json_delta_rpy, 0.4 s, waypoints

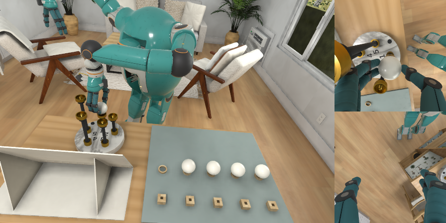R 353 -305 326, 0 0 -100, 0 100 0, 126, tips 0 -75 146, 12 74 147, -12 74 147. L 460 149 141, 0 0 -100, -93 -36 0, 43, tips 0 31 145, 12 -29 146, -12 -30 147. Base. Camera 833 721 646, -66 -43 -62, -60 79 10

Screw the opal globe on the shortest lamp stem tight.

{"right": {"position": {"x": -0.6, "y": -0.4, "z": -0.5}}, "left": {"position": {"x": 0.7, "y": 1.0, "z": 0.8}, "rotation": {"roll": -0.1, "pitch": -0.2, "yaw": 5.8}, "grip": 0.37, "thumb": {"thumb_x": 0.0, "thumb_y": 2.6, "thumb_z": 0.1}, "index": {"index_x": 0.0, "index_y": -2.1, "index_z": 0.0}, "middle": {"middle_x": 0.0, "middle_y": -2.1, "middle_z": 0.0}}, "base": {"forward": 0.1, "left": -0.2, "turn_left": 0.0}}
